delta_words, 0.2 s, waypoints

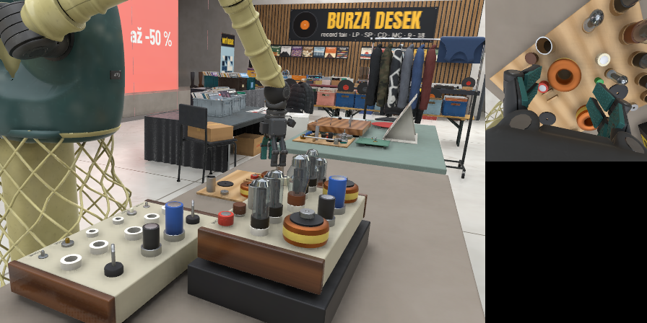R 116 316 1272, 0 100 -1, 28 -1 -96, 90. Base. Camera 409, 1 25 97, 100 -4 0

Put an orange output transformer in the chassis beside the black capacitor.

R right 2 down 14 away 6 tipaway 0 B500500500
